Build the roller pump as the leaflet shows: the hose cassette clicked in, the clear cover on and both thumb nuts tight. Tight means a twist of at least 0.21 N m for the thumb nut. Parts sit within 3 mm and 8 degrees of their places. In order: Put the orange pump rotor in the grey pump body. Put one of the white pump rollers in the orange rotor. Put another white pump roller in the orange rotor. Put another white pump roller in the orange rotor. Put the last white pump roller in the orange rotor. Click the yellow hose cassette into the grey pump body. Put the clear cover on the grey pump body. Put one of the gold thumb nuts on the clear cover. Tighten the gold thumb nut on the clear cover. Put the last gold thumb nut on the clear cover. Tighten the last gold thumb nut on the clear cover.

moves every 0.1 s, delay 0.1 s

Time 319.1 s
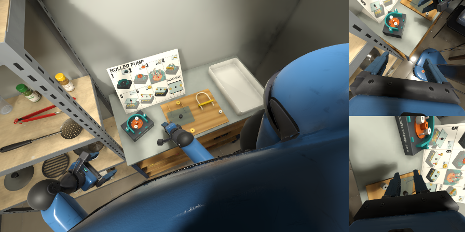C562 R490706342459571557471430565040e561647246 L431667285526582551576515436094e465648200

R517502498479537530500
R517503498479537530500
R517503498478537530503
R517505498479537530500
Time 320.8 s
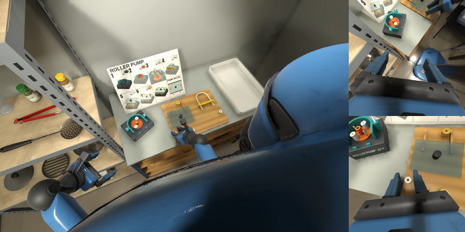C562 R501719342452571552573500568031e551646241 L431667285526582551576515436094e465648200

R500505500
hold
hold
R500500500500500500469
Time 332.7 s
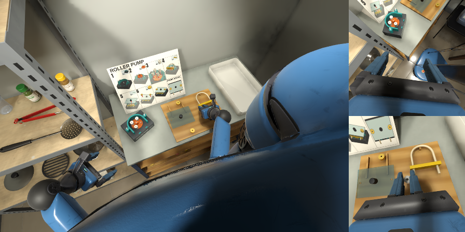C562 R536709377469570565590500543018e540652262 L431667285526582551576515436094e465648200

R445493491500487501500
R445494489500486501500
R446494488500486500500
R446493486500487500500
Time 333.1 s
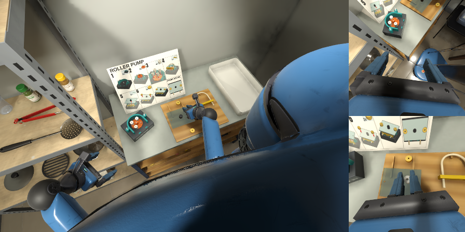C562 R511706373457570557580500560018e543652261 L431667285526582551576515436094e465648200

R447493484500487501500
R447493482500487501500
R448493481500487501500
R449493480500487501500
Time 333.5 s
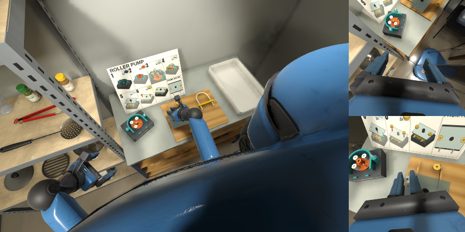C562 R488703365447570548567500574018e545652263 L431667285526582551576515436094e465648200

R449494479500487501500
R449494479500487501500
R453496480499488501500
R459500482499489500500
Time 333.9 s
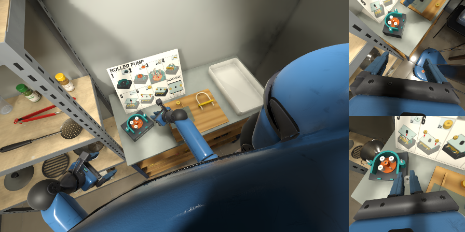C562 R466700356438569537551500586018e544652268 L431667285526582551576515436094e465648200

R472506487500492500500
R484509494500495501500
R493507497
hold
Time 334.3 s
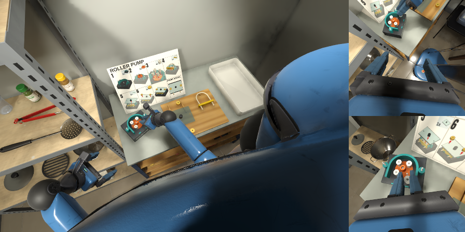C562 R455703351435569530542501591018e542652271 L431667285526582551576515436094e465648200

hold
hold
hold
R498500502
R496501503
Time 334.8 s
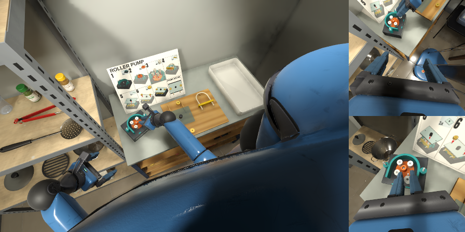C562 R455703351434569530542501591018e542652272 L431667285526582551576515436094e465648200

R495501503500500499500
R496501502
R496500502
R495500502
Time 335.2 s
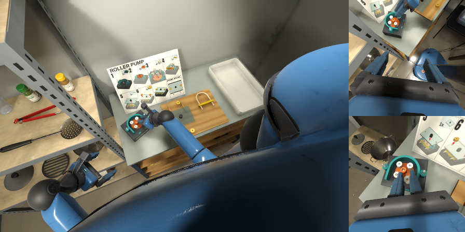C562 R453704352435570530542501591018e540652273 L431667285526582551576515436094e465648200

R495500502
R495501502
R496502502
R498503502
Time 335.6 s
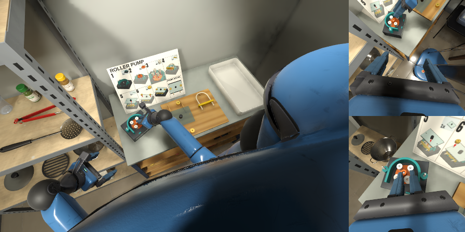C562 R450704354435570530542501591018e539652275 L431667285526582551576515436094e465648200

R499504501
R500505500
R500505500
R500505500
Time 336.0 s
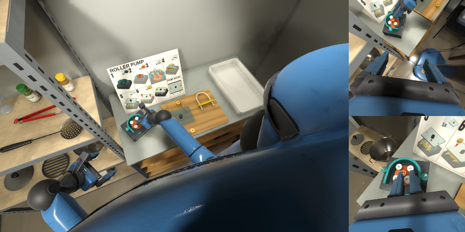C562 R450706354435570530542501591018e539652276 L431667285526582551576515436094e465648200

R500505500
R500505500
R500505500
R500505500
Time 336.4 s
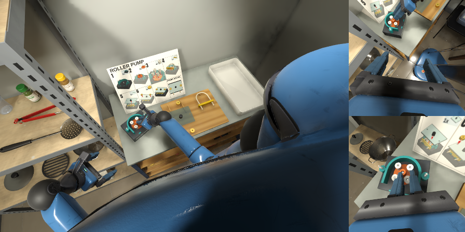C562 R450709354435570530542501591018e538652276 L431667285526582551576515436094e465648200

hold
hold
R501500500500500500514
R501500500500500500504
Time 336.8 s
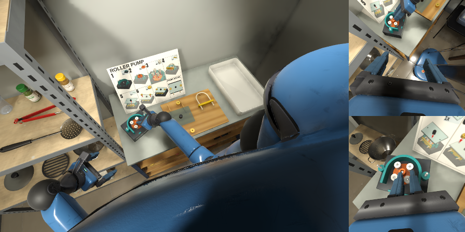C562 R450710354435570530542501591018e538652276 L431667285526582551576515436094e465648200

hold
R500500500
hold
hold
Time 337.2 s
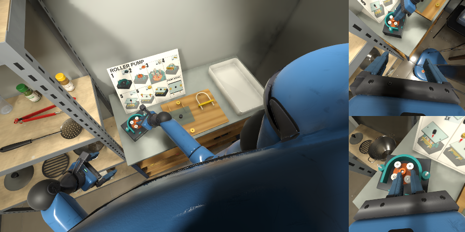C562 R450710354435570530542501591022e538652276 L431667285526582551576515436094e465648201

hold
hold
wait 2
R501488500
R505478502500499499505
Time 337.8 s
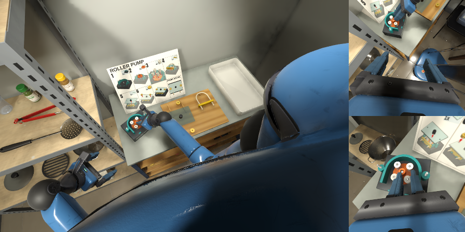C562 R450709354435570530542501591022e539652276 L431667285526582551576515436094e465648201

R522484508498495495500
R538494513497491492504
R546499517496489490500
R549503519496488489500
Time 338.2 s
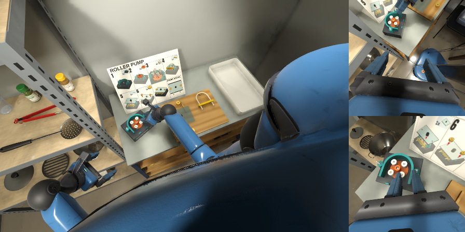C562 R462703358439576522534500594027e539652278 L431667285526582551576515436094e465648201

R551504519497487489500
R551504519497487488504
R551504518498488488500
R552504518499488488506
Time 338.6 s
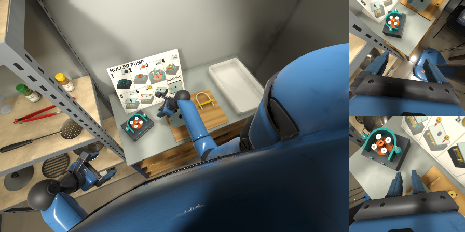C562 R484705366450586507515500599026e538651287 L431667285526582551576515436094e465648200

R552504519499488487500
R552503520499488487507
R552504520500488488500
R553504520501488488500
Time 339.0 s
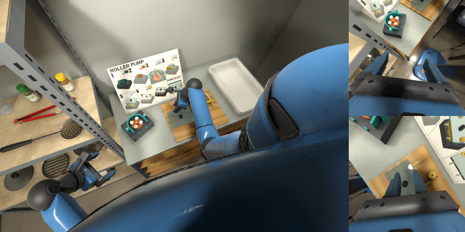C562 R507706375465594499497500600033e539649298 L431667285526582551576515436094e465648201

R553503521501488488500
R552502521502488488504
R552503521503487488500
R552503521503488488500
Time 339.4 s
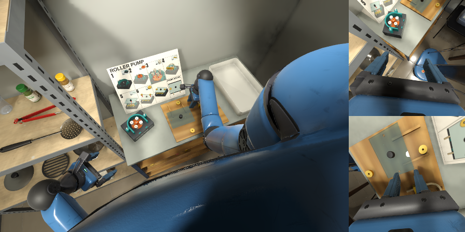C562 R530708384482598496479500598037e542645307 L431667285526582551576515436094e465648200

R548505520503489489500
R541508517503490490500
R528510512503493493500
R515511507502496496505
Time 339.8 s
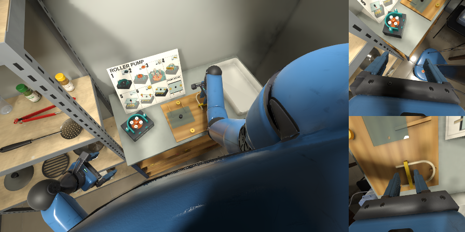C562 R550711392497600499463500593037e545642313 L431667285526582551576515436094e465648200

R507508502
hold
R500500500
R499500500500500500497
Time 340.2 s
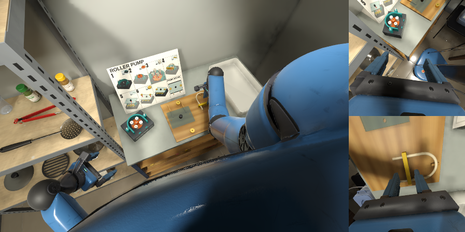C562 R553713393500600500461500592042e546642314 L431667285526582551576515436094e465648200

hold
hold
hold
R500508500500500500491
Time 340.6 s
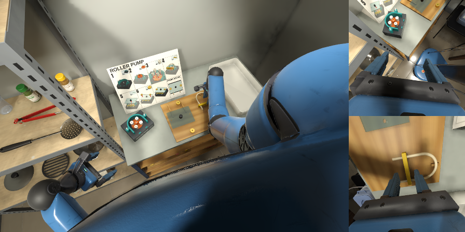C562 R552713393500600500461500592040e546642314 L431667285526582551576515436094e465648200

R500517500500500500487
R500518500
R500514501501500500497
R500512500
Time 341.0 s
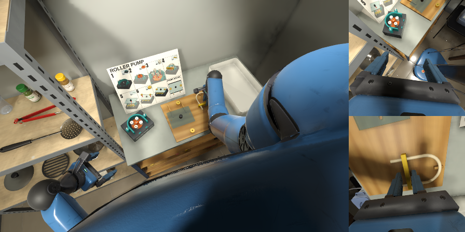C562 R552721393500600500461500592024e546641316 L431667285526582551576515436094e465648200

R500510499
hold
R500501500
R500500500500500500476
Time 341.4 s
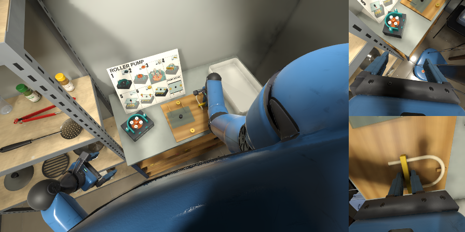C562 R552723393500600500461500592024e546640317 L431667285526582551576515436094e465648200

hold
hold
hold
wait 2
R499487499
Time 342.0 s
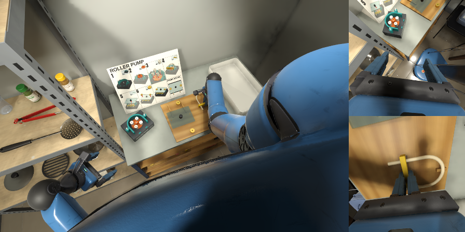C562 R552723393499600500461500592011e546640317 L431667285526582551576515436094e465648200

R494476497
R480478490500498500500
R466484483499496500500
R457489478499495500500
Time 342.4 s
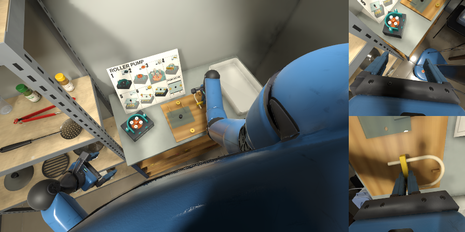C562 R544714389500600500459500591011e542644309 L430667285526582551576515436094e465648200

R455491477500495500500
R455492477500495500500
R455492478500495500500
R455492478499495501500
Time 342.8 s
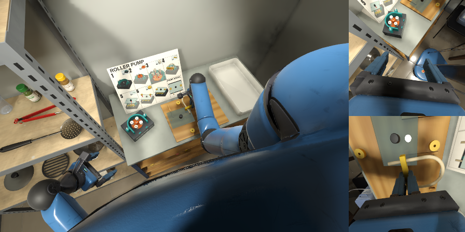C562 R524711379501600501452500588011e537648300 L431667285526582551576515436094e465648200

R455492477499495501500
R455492478500494501500
R455492478500494501500
R455492477500495500500
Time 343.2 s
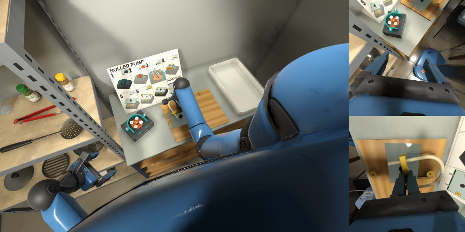C562 R504707369500600500444500583011e533649294 L431667285526582551576515436094e465648200

R455492477499495500500
R455492478499495501500
R455492478500495501500
R455492478500495501500
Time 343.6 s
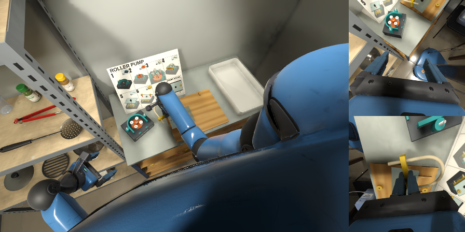C562 R484704359500600500438500579011e528649292 L431667285526582551576515436094e465648200

R455491478500495501500
R455492478500495500500
R456494478499495500500
R460499481499496501500
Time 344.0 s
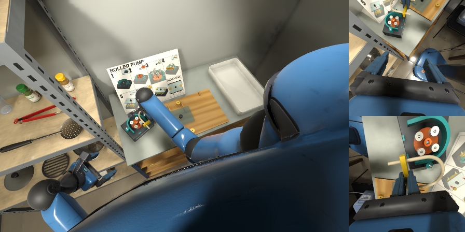C562 R464700349500600500432500573011e520647293 L431667285526582551576515436094e465648200

R467506484500496501500
R480512490
R492514496
R498509499
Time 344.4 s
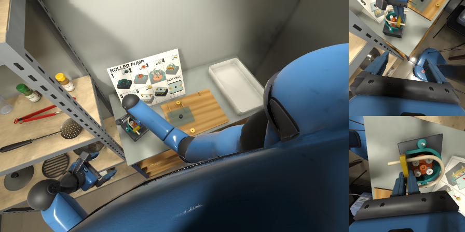C562 R454705344500600500430500571011e516646293 L431667285526582551576515436094e466648200

hold
hold
hold
hold
R500502500
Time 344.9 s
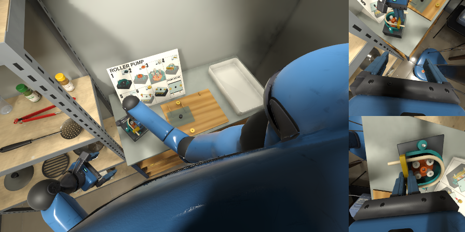C562 R454706344499600500430499571011e516646293 L431667285526582551576515436094e465648200

R500504500
R500504500
R501504500
R501504500
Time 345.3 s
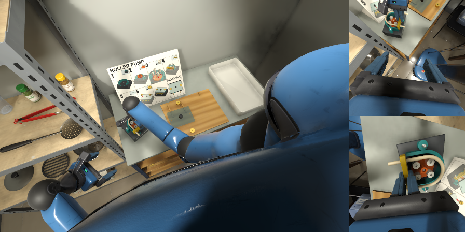C562 R454707344499600500430499571011e516646293 L431667285526582551576515436094e465648200

R500505500
R500505500
R500504500
hold
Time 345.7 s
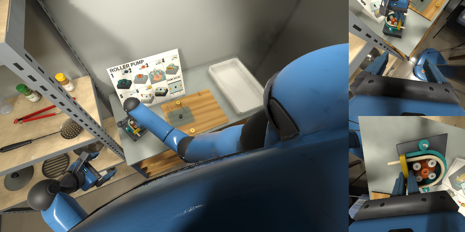C562 R454710344499600500430500571011e516646293 L431667285526582551576515436094e465648200

hold
hold
R500500499499499500500
R500502499
R500503500
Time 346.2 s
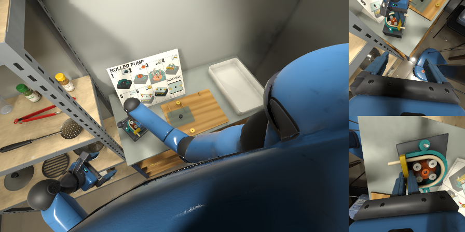C562 R454710344499600499429500570011e516646294 L431667285526582551576515436094e465648200

R500504500
R500505500
R500505500
R500504500
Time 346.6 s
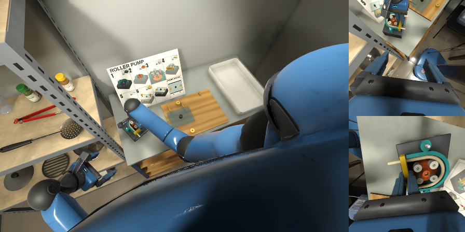C562 R454712344499600499429500570011e515646294 L431667285526582551576515436094e465648200

R500504500
R500503500
R500502500
hold
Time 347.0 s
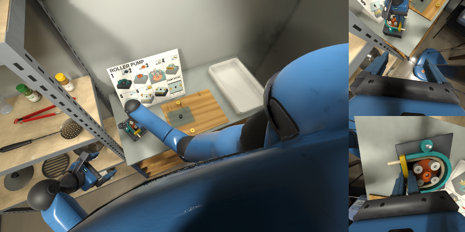C562 R454714344499600500429500570011e515646294 L431667285526582551576515436094e465648201

hold
hold
R500500500
R500498500
hold
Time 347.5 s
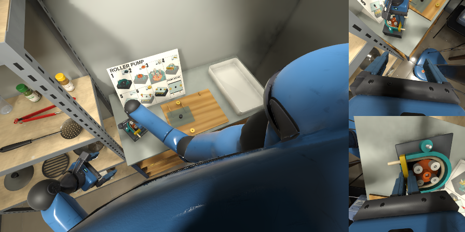C562 R454714344500600500429500570011e515646294 L431667285526582551576515436094e465648200

hold
hold
R500498500499501501515
R500498500499501501509
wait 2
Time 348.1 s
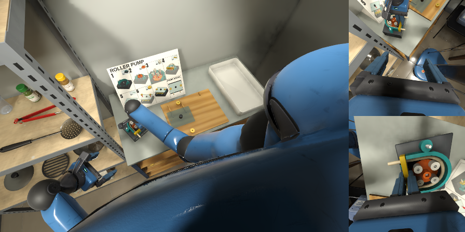C562 R454714344499600499429500571014e515646294 L431667285526582551576515436094e465648200

R501499499500500500500
hold
hold
hold
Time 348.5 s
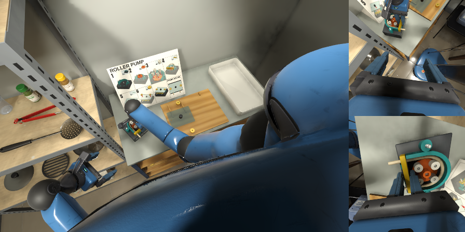C562 R454713344499600500429500571020e515646294 L431667285526582551576515436094e465648200

R501488500499501501500
R505478501498504502504
R517482505496513506500
R528492508493523511507
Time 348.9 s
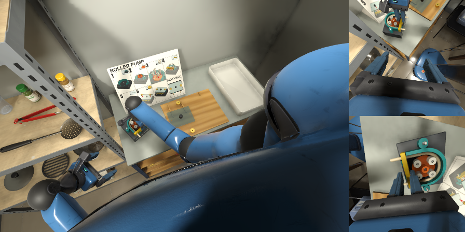C562 R457707345494600497436499577020e520647293 L431667285526582551576515436094e466648200

R533498510492528514500
R534500512493529515504
R534500513495529515500
R533500513497528515503
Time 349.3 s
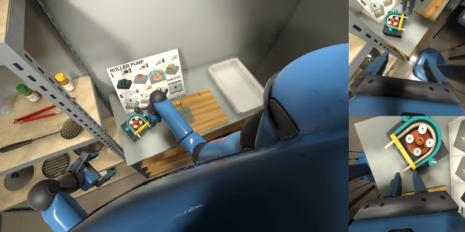C562 R472706350469595494476498597031e533651286 L430667285526582551576515436094e465648200

R532500514499528516500
R533500515501529516504
R534500516503528515500
R534500516505528515503
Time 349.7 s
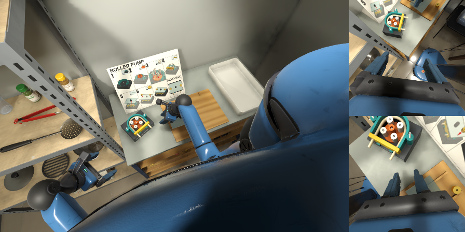C562 R487706357448584513520497598038e542652273 L431667285526582551576515436094e465648201

R535500517506529515500
R536500518507529514504
R536502517509528512500
R534504516510526511500
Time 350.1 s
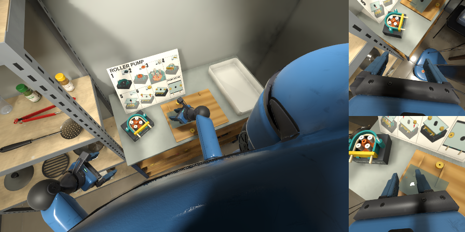C562 R503706365444569546561497579045e543651259 L431667285526582551576515436094e465648200

R525509511507519507500
R515512506504511503500
R506508503502505501500
R502503501501501500500
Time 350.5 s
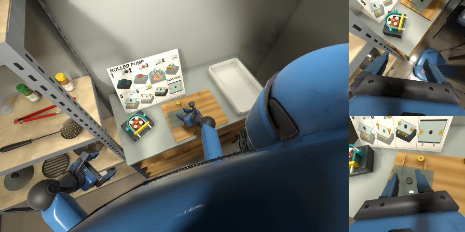C562 R511710368450561561576497565045e542651255 L431667285526582551576515436094e465648201

hold
hold
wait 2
R497508502500500499494
R495516504499501499490
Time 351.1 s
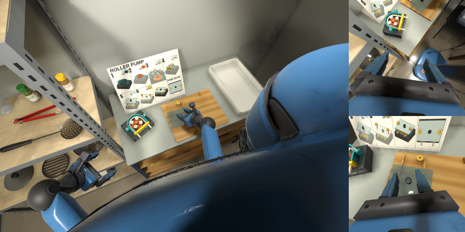C562 R511710368450561562576496565045e542651256 L431667285526582551576515436094e465648201

R496516504
R498514503500500499488
R500512501500500499500
R500509500
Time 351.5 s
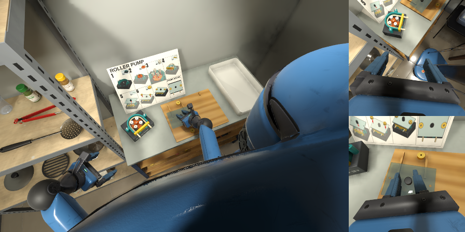C562 R509717369451562561576495565033e543651259 L431667285526582551576515436094e465648200

R500504500
R500501500
hold
R500500501500500500467
hold
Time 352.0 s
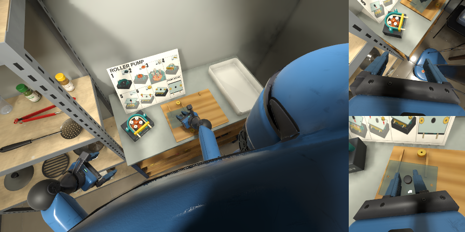C562 R509719370451562561576495565033e543652260 L431667285526582551576515436094e465648200

hold
hold
hold
hold
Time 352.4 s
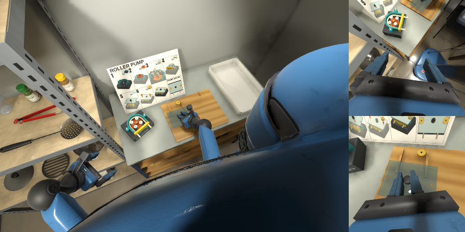C562 R509719370451562561576495565020e543652260 L431667285526582551576515436094e465648200

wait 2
R500487499
R499474499
R491469498499498500500
R481469495499496500500
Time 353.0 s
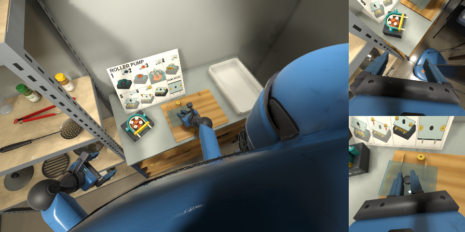C562 R507710369451563560575496566020e543651257 L431667285526582551576515436094e465648200

R468474493499494500500
R458482491499492500500
R454487489498491500500
R452488489498491499500
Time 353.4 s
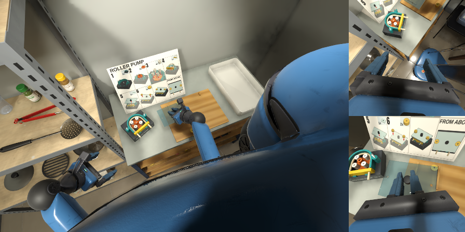C562 R491701365445564553568497573020e546651258 L431667285526582551576515436094e465648200

R451489489498491499500
R452489488498491500500
R452489488498491500500
R452489488498490499500
